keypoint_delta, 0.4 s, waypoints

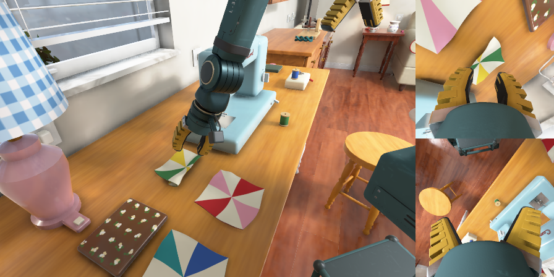R 338 88 603, 0 100 0, -96 0 -28, 87. L -55 319 462, -40 91 7, -91 -38 -16, 40. Camera 402, -2 54 84, 100 4 0

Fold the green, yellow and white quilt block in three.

R500500500 L476485511538524457538505507
